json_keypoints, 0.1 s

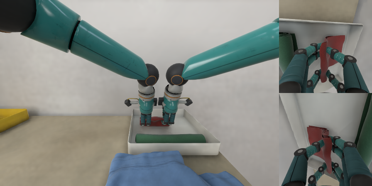R 621 -119 55, 43 1 -90, -90 -1 -43, 2, tips 0 -10 144, 12 9 146, -12 8 146. L 618 -26 53, 43 0 -91, 91 0 43, 1, tips 0 9 144, 12 -9 145, -12 -10 145. Base. Head 0 14. Camera 201 0 289, 97 0 -25, 0 -100 0
{"right": {"points": [569.5, -119.9, 163.3, 630.5, -119.1, 59.3, 611.0, -119.3, 50.1], "thumb": [0.0, -9.9, 143.7], "index": [11.5, 9.4, 145.9], "middle": [-11.5, 7.9, 145.5]}, "left": {"points": [567.4, -25.1, 161.8, 628.1, -25.7, 57.7, 608.7, -25.6, 48.6], "thumb": [0.0, 9.1, 143.6], "index": [11.5, -9.5, 145.2], "middle": [-11.5, -9.5, 145.0]}, "base": [0.0, 0.0, 0.000], "head": [0.002, 0.250]}

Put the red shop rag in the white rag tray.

{"right": {"points": [571.0, -120.9, 157.8, 627.6, -120.1, 51.5, 609.2, -120.3, 43.6], "thumb": [0.0, -3.1, 140.8], "index": [11.5, 4.1, 143.8], "middle": [-11.5, 2.4, 143.4]}, "left": {"points": [568.8, -24.1, 157.3, 625.2, -24.7, 50.9, 606.9, -24.6, 43.1], "thumb": [0.0, 2.3, 140.7], "index": [11.5, -3.9, 143.2], "middle": [-11.5, -5.3, 143.2]}, "base": [0.0, 0.1, 0.000]}
